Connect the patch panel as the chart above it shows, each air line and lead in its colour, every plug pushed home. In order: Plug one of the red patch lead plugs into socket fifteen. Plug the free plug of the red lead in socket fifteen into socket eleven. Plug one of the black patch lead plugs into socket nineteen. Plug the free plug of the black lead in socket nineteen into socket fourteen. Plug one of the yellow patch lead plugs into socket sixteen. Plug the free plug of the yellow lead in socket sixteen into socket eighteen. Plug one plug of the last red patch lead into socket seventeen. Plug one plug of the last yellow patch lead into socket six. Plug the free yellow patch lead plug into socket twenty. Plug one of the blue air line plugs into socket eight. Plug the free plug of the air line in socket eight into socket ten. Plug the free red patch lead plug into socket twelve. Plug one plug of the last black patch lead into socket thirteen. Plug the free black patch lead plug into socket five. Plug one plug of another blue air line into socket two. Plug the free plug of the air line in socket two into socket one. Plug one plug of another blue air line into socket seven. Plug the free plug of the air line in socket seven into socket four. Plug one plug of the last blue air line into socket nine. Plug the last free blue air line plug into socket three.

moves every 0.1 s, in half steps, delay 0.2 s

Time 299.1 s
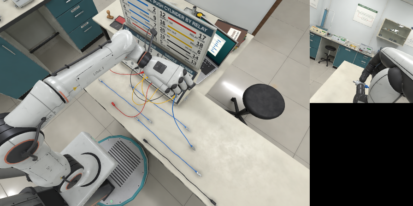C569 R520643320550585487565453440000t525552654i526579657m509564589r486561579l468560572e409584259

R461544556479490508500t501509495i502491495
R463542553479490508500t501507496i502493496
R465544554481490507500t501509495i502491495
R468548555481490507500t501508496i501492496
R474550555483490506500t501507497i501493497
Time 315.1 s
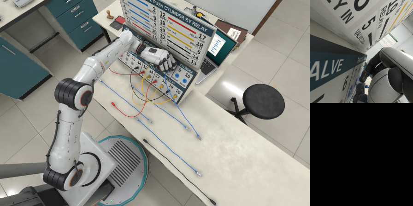C569 R510685365543581461582447478000t526553655i526579657m509564589r486562579l469559572e418618301

hold
hold
hold
hold
Rt505524487i505478485
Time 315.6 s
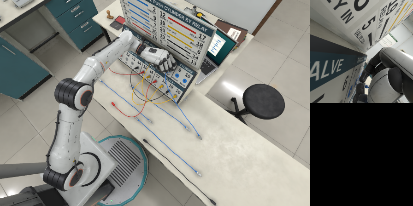C569 R510685365543581461582447478000t526553655i526579657m509564589r486562579l469559572e418618301

hold
hold
hold
hold
hold
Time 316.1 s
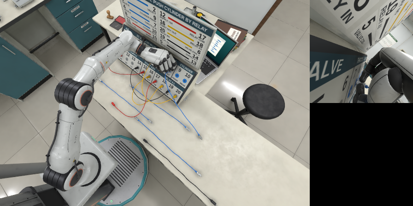C569 R510685365543581461582447478000t526553655i526579657m509564589r486562579l469559572e418618301

hold
hold
hold
hold
hold
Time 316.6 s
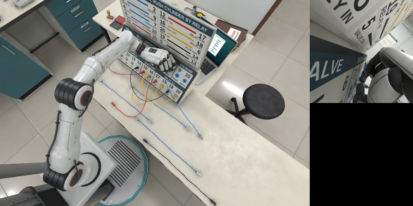C569 R510685365543581461582447478000t526553655i526579657m509564589r486562579l469559572e418618301

hold
hold
hold
hold
hold
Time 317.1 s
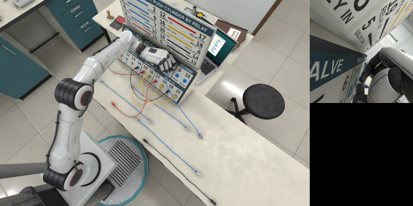C569 R510685365543581461582447478000t526553655i526579657m509564589r486562579l469559572e418618301

hold
hold
hold
hold
hold
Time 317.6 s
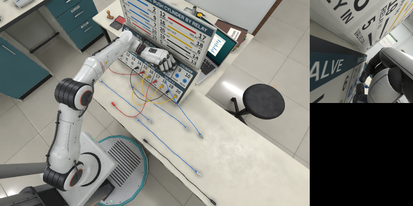C569 R510685365543581461582447478000t526553655i526579657m509564589r486562579l469559572e418618301

hold
hold
hold
Rt504524487i505477485
hold
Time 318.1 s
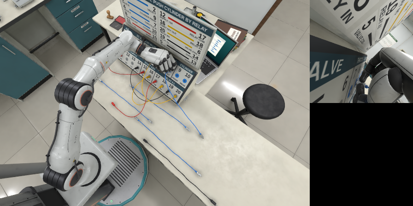C569 R510685365543581461582447478000t526553655i526579657m509564589r486562579l469559572e418618301

hold
hold
hold
hold
hold
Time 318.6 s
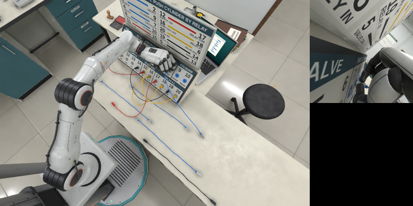C569 R510685365543581461582447478000t526552655i526579657m509564589r486562579l469559572e418618301

hold
hold
hold
hold
hold
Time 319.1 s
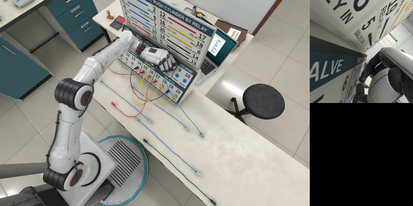C569 R510685365543581461582447478000t526552655i526579657m509564589r486562579l469559572e418618301

hold
hold
hold
hold
hold
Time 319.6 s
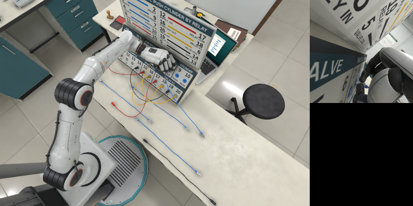C569 R510685365543581461582447478000t526552655i526579657m509564589r486562579l469559572e418618301

hold
hold
hold
hold
hold
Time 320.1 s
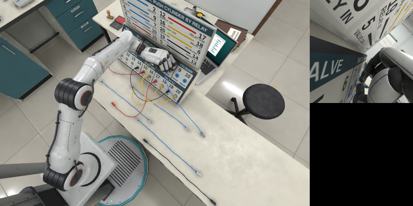C569 R510685365543581461582447478000t526552655i526579657m509564589r486562579l469559572e418618301

hold
hold
hold
hold
hold
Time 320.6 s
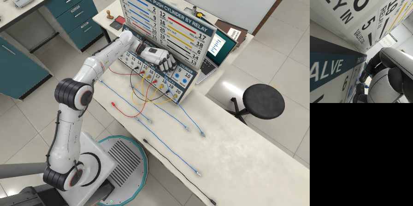C569 R510685365543581461582447478000t526552655i526579657m509564589r486562579l469559572e418618301

hold
hold
hold
hold
hold
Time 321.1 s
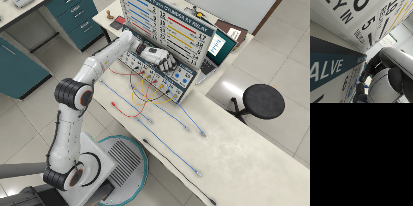C569 R510685365543581461582447478000t526552655i526579657m509564589r486562579l469559572e418618301

Rt503524487i505477484
hold
hold
hold
hold
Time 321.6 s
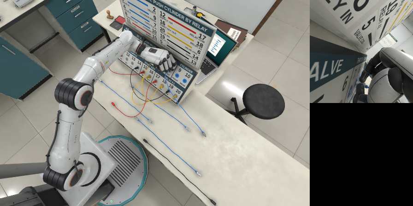C569 R510685365543581461582447478000t526553655i526579657m509564589r486562579l469559572e418618301

hold
hold
hold
hold
hold
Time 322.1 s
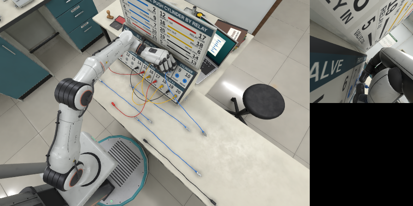C569 R510685365543581461582447478000t526553655i526579657m509564589r486562579l469559572e418618301

hold
hold
hold
hold
hold
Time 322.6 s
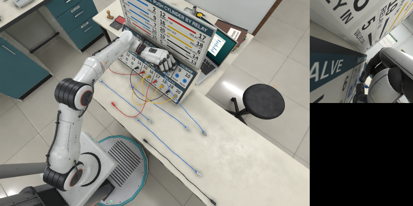C569 R510685365543581461582447478000t526553655i526579657m509564589r486562579l469559572e418618301

hold
hold
R501498497
hold
hold
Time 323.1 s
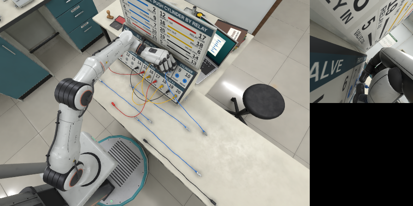C569 R510685365543581461582447478000t526553655i526579657m509564589r486562579l469559572e418618301

hold
Rt501515493i503485491
Rt500503499i500497499
Rt500499500i500501500
R499498496t501498500i500502500
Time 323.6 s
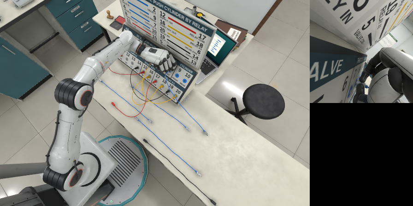C569 R510685366543582461582447478000t525552655i526579657m509564589r486562579l469559572e418618301

Rt501498500i500502500
Rt500497500i500502500
Rt499493500i499508499m500499505r500498503l501498503
Rt499495500m500498510r500498505l500498504
Rt499498499i499504499m500497511r500497510l501497508
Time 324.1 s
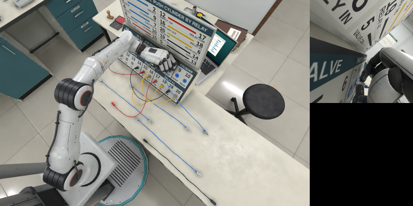C569 R510685365543582461582447478005t526548655i526583657m509564590r486561580l469559572e418618300

Rm500499510l500499505
R497490497i500499500m499500506r500500505l501499503
R483472496t500501500r500500503l501500502
R470452494500502500500m500501502r500500503l501500502
R461440487503506501500m500501502r500499504l500500502
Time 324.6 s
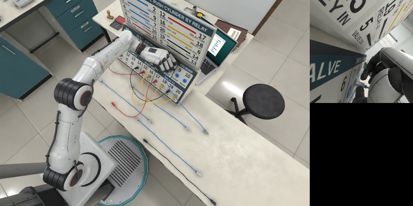C569 R508682365543582461581447478008t525546654i525588657m509561603r486559590l469556580e417616300

R464446479507514502500r500499502l500500503
R478462470512524504500r500499501
R486480465515530505500
R493488460515534505500l501499501
R494492462515534505500
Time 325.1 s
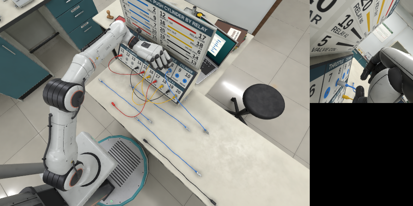C569 R500671360535586462578451461007t525546654i525588657m509562605r486557593l469556584e415612297

R496494461516534507500
R496496461516534507500
R498496460516534507500
R498496460515532505500
R497496458515532505500
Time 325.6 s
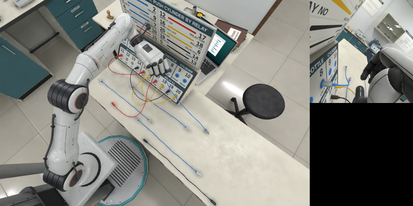C569 R497670351520593468563463431007t525546654i525588657m509562605r486557594l470555584e419612295

R496496456515534505500
R497498458516534507500
R497500458516532507500
R497500458515532505500
R495498459515532505500
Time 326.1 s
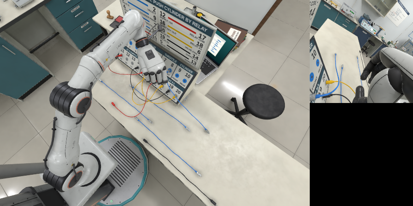C569 R495670341508597479540477411007t525546654i525588657m509562605r486557594l470555584e423609291

R495500459516532507500
R496498463513528506500
R497498471508522505500
R497500482506514504500
R498500490
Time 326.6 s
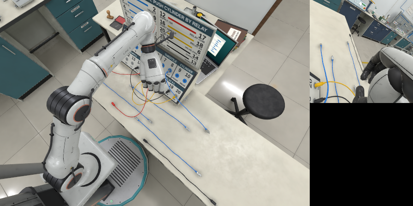C569 R494670333501600490517490402007t525546654i525588657m509562605r486557594l470555584e426605285

hold
R499500496500500500500
hold
hold
hold
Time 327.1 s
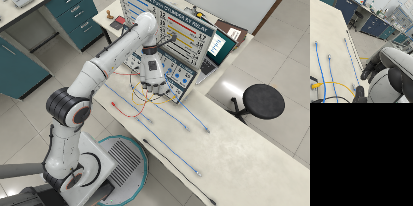C569 R493670332499600492512493401007t525546654i525588657m509562605r486557594l470555584e427604283

B500498500
B500490500
R501498497 B501478500
B501465500
B501455500
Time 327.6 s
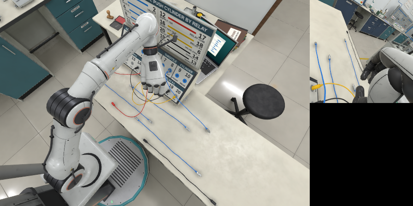C569 R496670329500600492512492401007t525546654i525588657m509562605r486557594l470555584e430604280

B501447500
B501440501
B502438501
B502438500
B501443500
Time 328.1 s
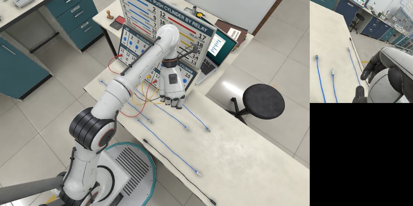C569 R517670313499600492513492401007t525546654i525588657m509562605r486557594l470555584e448604266

B501448500
B501456500
B501466500
B500478500
hold
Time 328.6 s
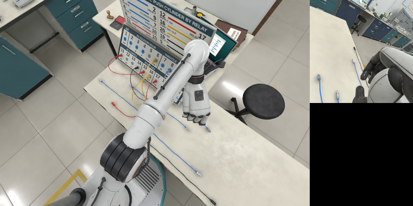C569 R541670294499600492513493401007t525546654i525588657m509562605r486557594l470555584e474604245

hold
hold
hold
hold
hold
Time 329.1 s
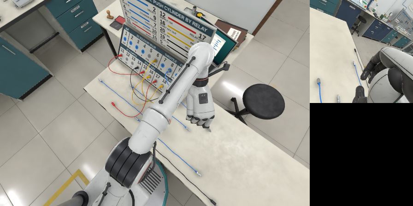C569 R542670293499600492513492401007t525546654i525588657m509562605r486557594l470555584e475604244

R509508496504508500500t499495500i499504500
R522518496508516499500t499493500i499506500
R536530495511524500500
R541534495515530499500
R544536492516532498500
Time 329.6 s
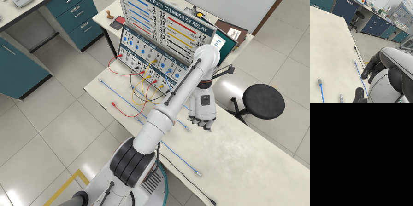C569 R546674293499600497502497400016t524540654i524593657m509562605r486557594l470555584e480607245

R542536492516530498500
R543536494516530498500
R541538495516530498500
R541540495516532498500
R542542497516532498500
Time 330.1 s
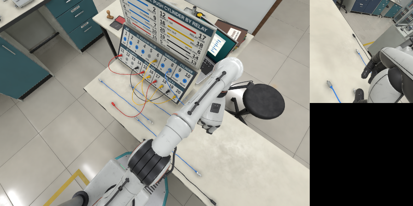C569 R557684292501600509475509404018t524539654i524594657m509562605r486557594l470555584e488613244

R542544497516532498500
R538548498516530498500
R537558501514530497500
R536568503512530498500
R530574506509526496500
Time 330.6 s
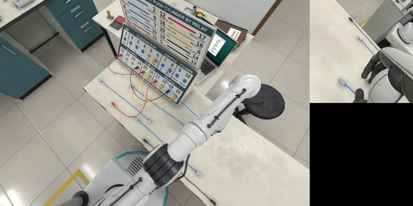C569 R569699292508597521446522419018t524539654i524594657m509562605r486557594l470555584e499623242

R524572506507522497500
R515556505507516497500
R510538503505510496500
R503514501
R500502500502502499500
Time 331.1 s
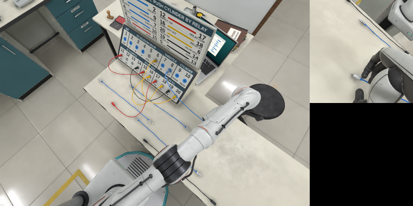C569 R576716294514596524432527432018t524539654i524594657m509562605r486557594l470555584e505631242

hold
hold
hold
hold
R497498499
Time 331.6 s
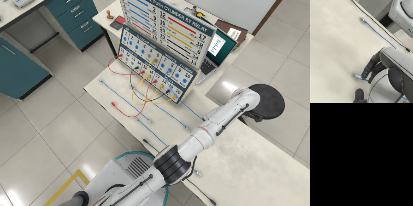C569 R576717294515596524431528433018t524539654i524594657m509562605r486557594l470555584e505631242

R496498500
hold
hold
hold
hold
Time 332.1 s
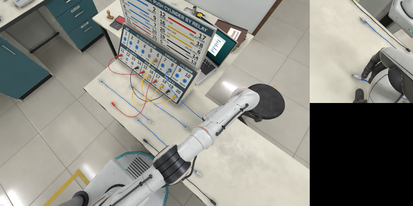C569 R576717294515596525431528433018t524539654i524594657m509562605r486557594l470555584e505631242

hold
hold
hold
hold
hold
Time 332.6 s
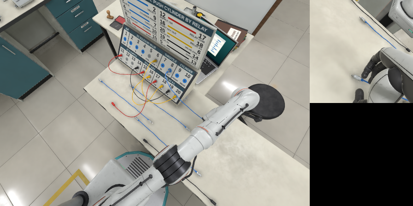C569 R576717294515596525431528433018t524539654i524594657m509562605r486557594l470555584e505631242

hold
hold
hold
hold
hold
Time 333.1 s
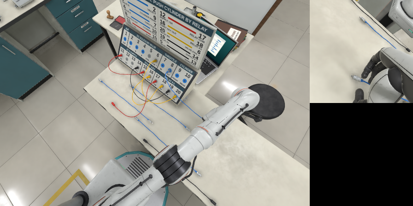C569 R576717294515596525431528433018t524539654i524594657m509562605r486557594l470555584e505631242

hold
hold
hold
hold
hold
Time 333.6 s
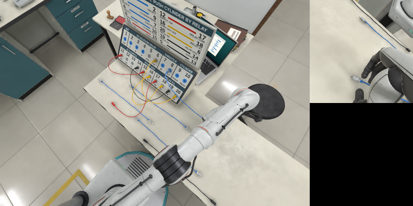C569 R576717294515596525431528433018t524539654i524594657m509562605r486557594l470555584e505631242

hold
hold
hold
hold
hold
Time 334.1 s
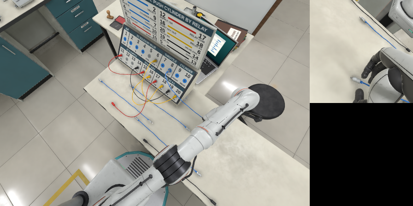C569 R576717294515596525431528433018t524539654i524594657m509562605r486557594l470555584e505631242

hold
hold
hold
hold
hold
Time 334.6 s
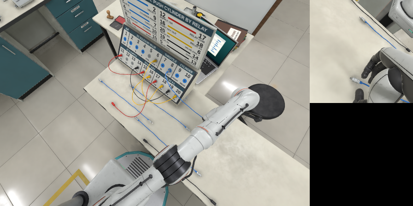C569 R576717294515596525431528433018t524539654i524594657m509562605r486557594l470555584e505631242

hold
hold
hold
hold
hold
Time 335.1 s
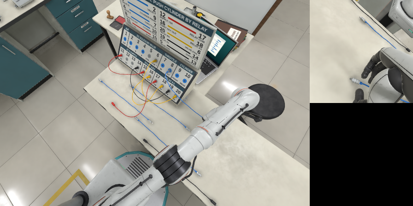C569 R576717294515596525431528433018t524539654i524594657m509562605r486557594l470555584e505631242

hold
hold
hold
hold
hold
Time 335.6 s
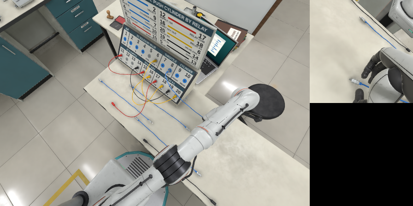C569 R576717294515596525431528433018t524539654i524594657m509562605r486557594l470555584e505631242

hold
hold
hold
hold
hold
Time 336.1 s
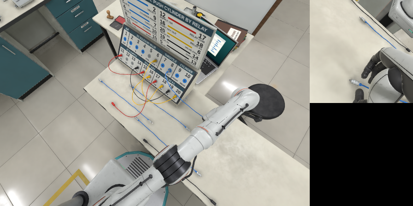C569 R576717294515596525431528433018t524539654i524594657m509562605r486557594l470555584e505631242

hold
hold
hold
R500504500t501503500i501497500
R502510499497500499500t501506499i501496498m500500499r500500499
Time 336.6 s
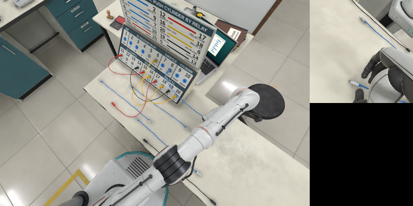C569 R576717294515596525431528433018t524539654i524594657m509562605r486557594l470555584e505631242

R504516499495498498500t500503500i500498500m500500501r499500500
R504518499497498497500t500503499i500497499m500500499r500500499
R504520500497500497500t501507497i501492497m500500496r500501496l500501497
R503518501497500497500t501512495i502487494r500500496l501500496
R498520505t500497502i500502502m500500502r500500502l500500501
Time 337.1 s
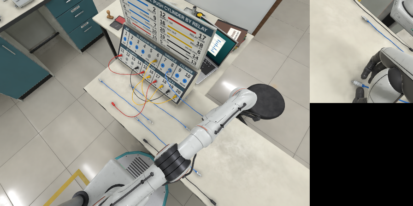C569 R577721294516596522432527432010t524544654i525590656m509562604r486557593l470555584e505634243

R496516506499500498500i499507504m500500503r500500503
R496512506m500500503r500500503
R497508503m500500501
Rm500500501
hold
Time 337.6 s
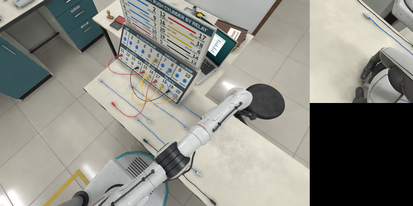C569 R577726296517596520432526431012t525543655i525590657m509562605r486557593l470555584e506638245

Ri499501500
hold
Rt500504500i500497500
Rt500505500i501495500
Rt500505500
Ri501495500
Rt500502500i500495500
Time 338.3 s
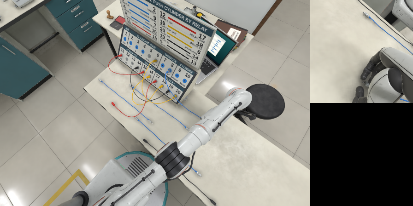C569 R577726296517596520432526431006t525547655i525586657m509562605r486557593l470555584e506638245

Rt500502500i500495500
Rt499503500i500495500
Rt500504500i501495500
Rt500504500i501495500
Rt500504500i500495500
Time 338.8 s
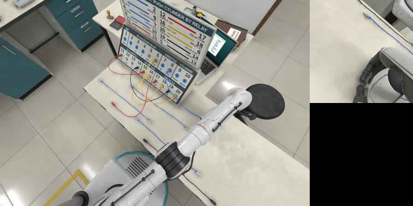C569 R577726296517596520432526431000t524550655i526580657m509562605r486557593l470555584e506637245

Rt500504500i500496500
Rt500504500
Rt500505499
Rt500502498i500497498
Rt500504497i501495497m500500497r500501497l500501497
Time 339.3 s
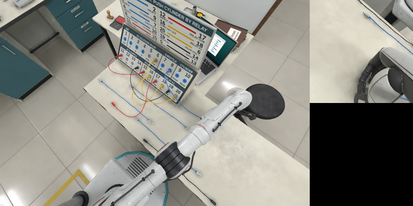C569 R577726296517596520432526431000t524557655i526575658m509562605r486557593l470555584e506637245

Rt501505497i502493496m500500495r500500496l501501496
Rr500500496
Ri501494497m500500495r500500496l501501496
Rm500500496r500500496
Rm500500496r500501496l500501497
Rm500500496r500501496l500501497
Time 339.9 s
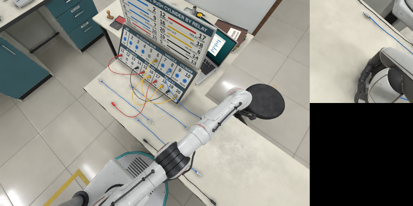C569 R577726296517596520432526431000t525557654i527573656m509562598r486557588l470557579e506637245

hold
R497490499497500499500t500501498i500499498m500500501r499500500l501499500
R496482500495498498500t500494500i499508500m500498505r500498504l501498505
R492478501492496495500t500490501i498513500m500500510r500499509l500499505
R490478502488496492500t500490502i498512501l500499504
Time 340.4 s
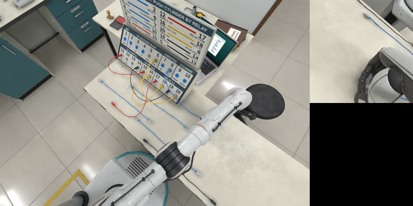C569 R577725296517597520432526431000t524557654i527573656m509562594r486558584l470558576e505638245

R489482504486494491500t500494501m499502505l500500502
R486490508484494491500t500498500m499501502r500500502l500500502
R486496508484496491500l500500503
R484498508484494491500
R485500506484494491500
